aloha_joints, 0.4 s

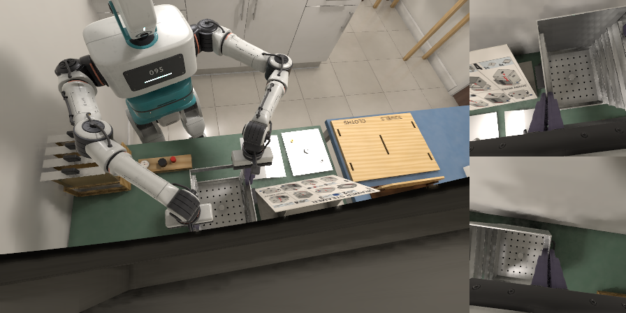R joints 105 2 -115 36 -65 85 -130, 642 -103 249, 8 -2 -100, -33 -94 -1, 3. L joints 95 31 -86 82 85 -85 32, 590 141 250, 25 -8 -97, -33 -94 -1, 3. Torso joints 371. Base. Camera 748 -73 1056, -31 25 -92, 48 88 8
[1.656, 0.539, -1.494, 1.433, 1.483, -1.480, 0.557, 0.02, 1.828, 0.032, -2.006, 0.623, -1.138, 1.485, -2.270, 0.02, 0.371, 0.000, 0.000, 0.000]

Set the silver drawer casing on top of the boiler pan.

[1.656, 0.539, -1.488, 1.431, 1.488, -1.479, 0.556, 0.00, 1.832, 0.032, -2.010, 0.629, -1.141, 1.489, -2.256, 0.00, 0.371, 0.000, 0.000, -0.001]
